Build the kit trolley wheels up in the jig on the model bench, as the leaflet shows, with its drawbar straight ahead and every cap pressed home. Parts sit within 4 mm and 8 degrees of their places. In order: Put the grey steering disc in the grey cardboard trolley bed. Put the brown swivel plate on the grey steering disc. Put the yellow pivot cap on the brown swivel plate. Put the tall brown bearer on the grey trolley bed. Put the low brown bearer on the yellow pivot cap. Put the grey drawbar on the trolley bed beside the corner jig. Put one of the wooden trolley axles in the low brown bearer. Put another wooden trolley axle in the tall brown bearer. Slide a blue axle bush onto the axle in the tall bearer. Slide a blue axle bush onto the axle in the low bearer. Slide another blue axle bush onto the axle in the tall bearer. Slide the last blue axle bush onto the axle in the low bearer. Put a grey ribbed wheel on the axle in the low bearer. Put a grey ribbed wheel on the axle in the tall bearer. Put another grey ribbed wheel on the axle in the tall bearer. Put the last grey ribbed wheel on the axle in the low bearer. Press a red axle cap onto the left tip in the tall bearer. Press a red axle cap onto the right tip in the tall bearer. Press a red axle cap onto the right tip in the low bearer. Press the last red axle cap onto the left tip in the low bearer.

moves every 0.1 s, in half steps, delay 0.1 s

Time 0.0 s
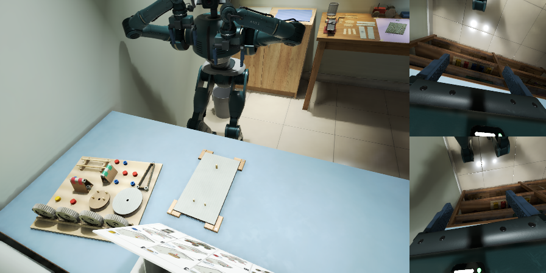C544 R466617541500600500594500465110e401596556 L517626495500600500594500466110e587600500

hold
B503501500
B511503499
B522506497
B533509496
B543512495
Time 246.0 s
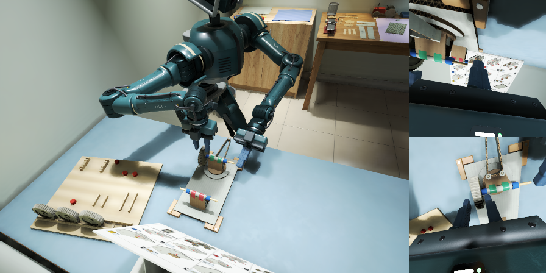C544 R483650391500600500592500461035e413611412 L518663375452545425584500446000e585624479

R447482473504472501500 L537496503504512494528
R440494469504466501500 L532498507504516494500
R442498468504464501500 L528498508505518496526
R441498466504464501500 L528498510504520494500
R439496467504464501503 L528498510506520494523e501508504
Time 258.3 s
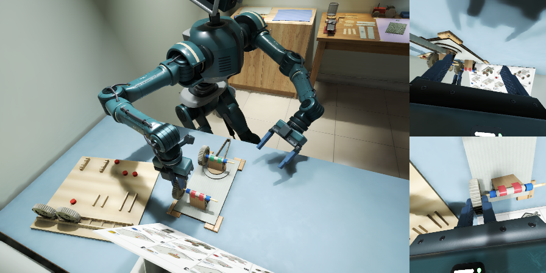C544 R464659357500600500591500459018e413608412 L542660382432562461550500413100e584624478

hold
R501500497
hold
R501500497499498498500
R502500499
R504500499500500500500
R506500498
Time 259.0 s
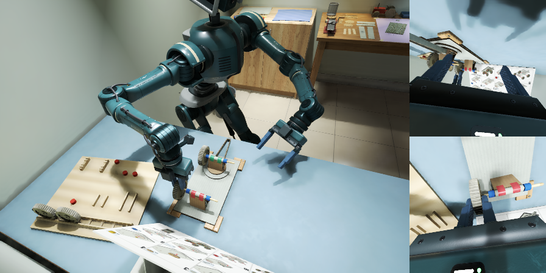C544 R464659357500600500591500459018e413608411 L542660382432562461550500413100e584624478

R506500498
R508500498
R509500495
R511500494
R511500494
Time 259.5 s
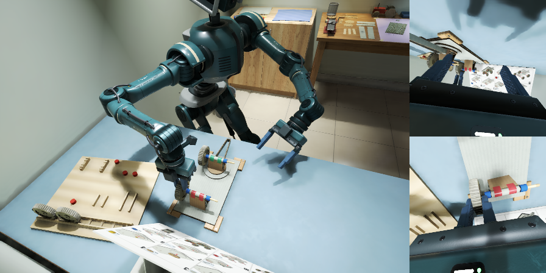C544 R467659356500600500591500459018e415608410 L542660382432562461550500413100e584624478

R509500495
R507500496
hold
hold
hold
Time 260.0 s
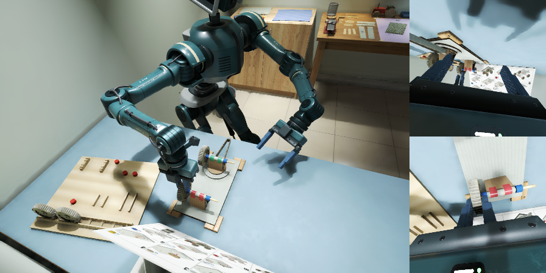C544 R468659355500600500591500459018e416609409 L542660382432562461550500413100e584624478

hold
hold
R503500501
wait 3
R500500500500500500515
R500500500500500500511
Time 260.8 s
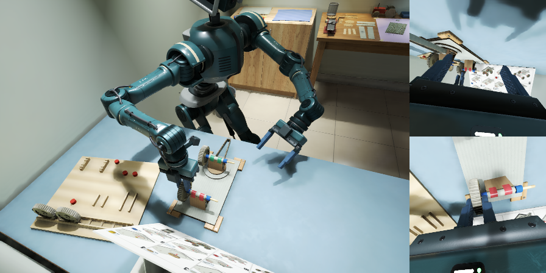C544 R468659355500600500591500459018e416609409 L542660382432562461550500413100e584624478

hold
hold
hold
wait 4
R498500501
hold
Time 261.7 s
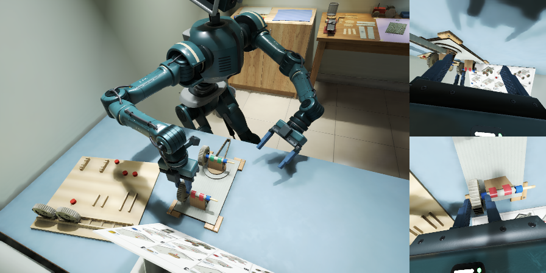C544 R468659355500600500591500459029e416609409 L542660382432562461550500413100e584624478

hold
hold
R500494500
R500486500
R500478500
R500472500
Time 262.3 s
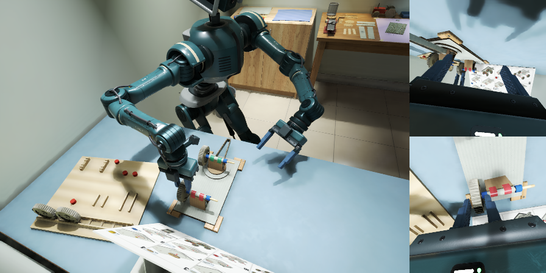C544 R468657355500600500591500459029e416609409 L542660382432562461550500413100e584624478

R502468499
R505468496500500500495
R516480491
R525490488500500500492
R531498486
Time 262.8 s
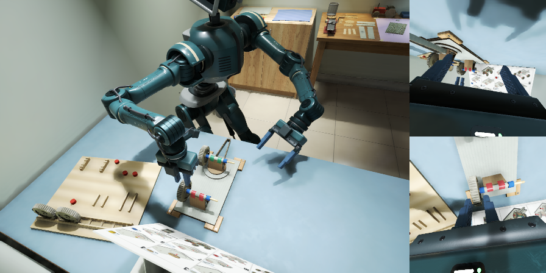C544 R470650354500600500591500459020e419609406 L542660382432562461550500413100e584624478

R533502485500500500492
R531510486
R527518487
R520526489
R511530494
